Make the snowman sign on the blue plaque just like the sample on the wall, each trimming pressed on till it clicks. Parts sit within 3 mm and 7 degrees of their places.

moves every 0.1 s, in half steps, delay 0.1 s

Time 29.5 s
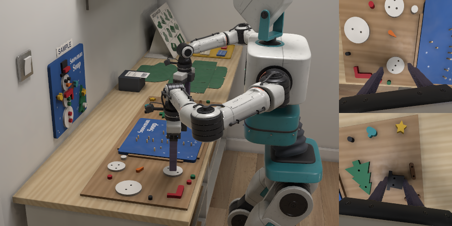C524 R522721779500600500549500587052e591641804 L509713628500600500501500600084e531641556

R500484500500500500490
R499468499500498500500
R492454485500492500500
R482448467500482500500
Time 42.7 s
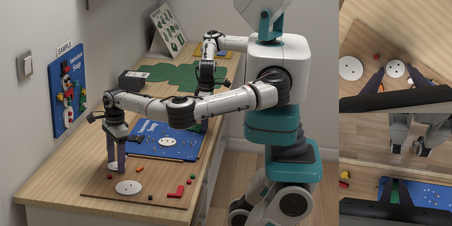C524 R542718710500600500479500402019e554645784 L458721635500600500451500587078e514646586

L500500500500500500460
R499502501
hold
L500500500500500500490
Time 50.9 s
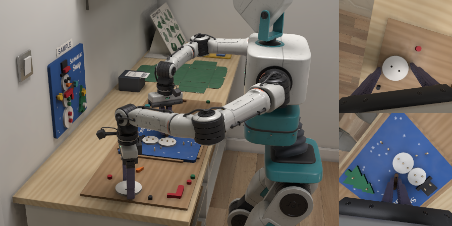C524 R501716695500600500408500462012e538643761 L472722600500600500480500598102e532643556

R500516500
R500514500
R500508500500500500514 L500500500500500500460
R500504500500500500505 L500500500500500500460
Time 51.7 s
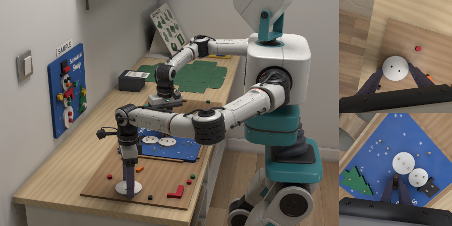C524 R501719695500600500408500462017e538644760 L472722600500600500480500598087e532643556

R500498500 L500498500500500500490
R500480500 L500484500500500500490
R501460501500502500500 L500468503
R509450514500506500500 L509454514500506500500
R520456532500512500506e517474535 L521446530500516500500
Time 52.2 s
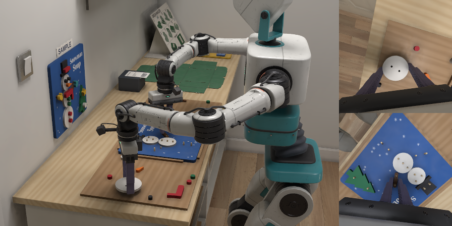C524 R502713696500600500407500463017e538642761 L472717600499600500480500598087e532642555

R539474561500524500500e536482564 L543454559499530499500
R556492587500534500500e556492584 L563470585500544497500
R565500601500540500500e573494595 L573488600500550497500
R568500604500542497500 L573494603501550499500
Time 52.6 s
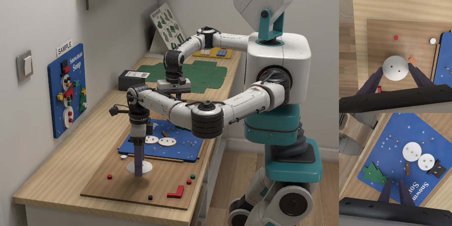C524 R511708711499600500402499482023e545638774 L482709615500600500506500600087e531639557

R571500606500542497500 L573498603501552499500e468498541
R571500606501542499500 L573500603501552499500e462494552
R571502606501542499500 L575500605500552500500
R569502605500542497500 L576502603500552500500
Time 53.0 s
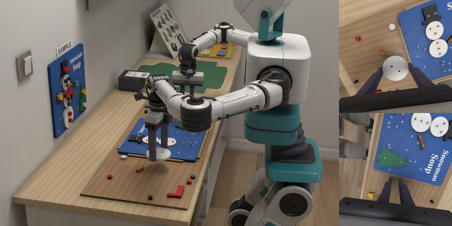C524 R525708734499600500401499514023e566637794 L498708638500600499544501590087e523638565

R568504604500540497500 L575500602501552499500
R563508597501538499500 L575500602501552499500
R547520570501528499500 L573500600501550499500
R529528543501518499500 L567502595501546499500e475500597
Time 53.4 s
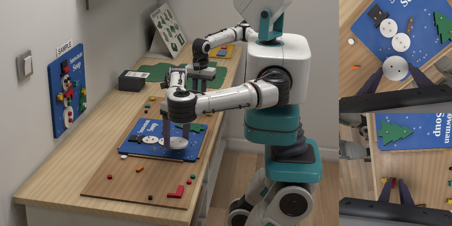C524 R538709753499600500408499539023e593637805 L512708658500600499572501569087e514640583

R512520522 L548508569501534499500e486500574
R503508506501502499500 L530514541501522499500
L513516518
L503516506
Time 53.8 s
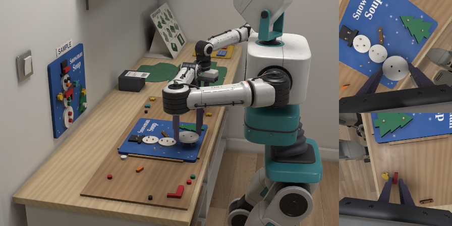C524 R541713759500600500412500547023e600638806 L523710674500600499589500546087e510641600

L499510501501500501500
hold
hold
R500516500 L500506500
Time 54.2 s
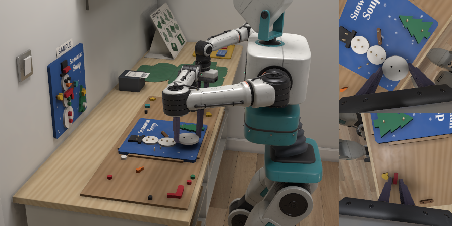C524 R541713759500600500412500547023e600638806 L523712674500600500589500546087e510642600

R500532500 L500510500
R500534500 L500512500
R499526501 L500510500
R500518500 L500510500
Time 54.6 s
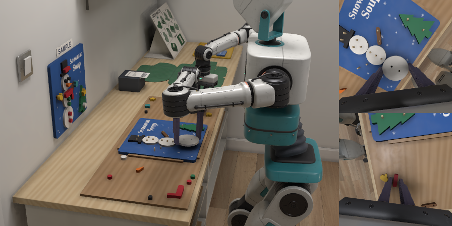C524 R541718759500600500412500547023e599639805 L523714674500600500589500546087e510643600

R500512500 L500510500
hold
L500502500
hold
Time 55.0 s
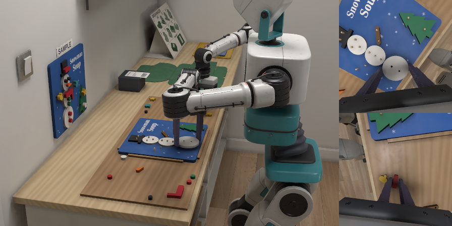C524 R541721759500600500412500547023e599640805 L523716674500600500589500546087e511644600

hold
L500508500
L500514500
L500514500
R500500500500500500489 L500510500500500500514
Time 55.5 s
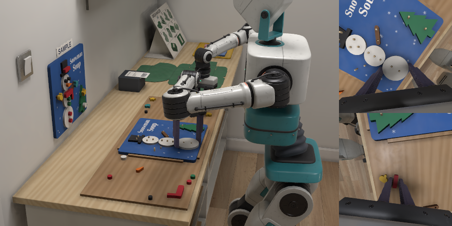C524 R541721759500600500412500547023e599640805 L523718674500600500589500546087e511645601

L500504500500500500505
L500502500
hold
hold
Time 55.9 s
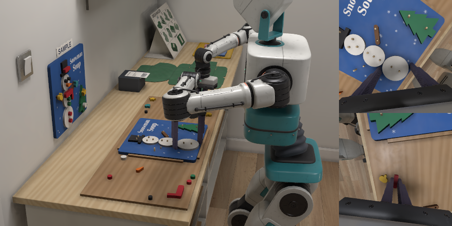C524 R541721759500600500412500547013e599640805 L523719674500600500589500546100e511646601

hold
R500498500 L500496500
R500484500 L500478500
R499468499 L500460497
R490454488500498500500 L501452484500496500500
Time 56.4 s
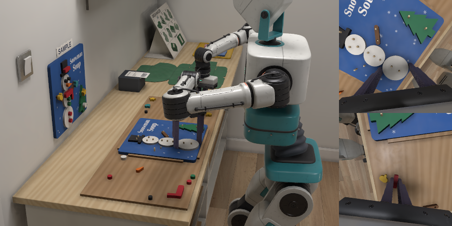C524 R541720759500600500412500547013e599640805 L523717674500600500589500546092e511645600

R476448473500496500500 L502456466500492500460
R451452450500494500500e422486487 L500474435500484500460
R431464428500494500500 L502492407499476499460e520486407
R419480414500492500500 L503500391499474499500
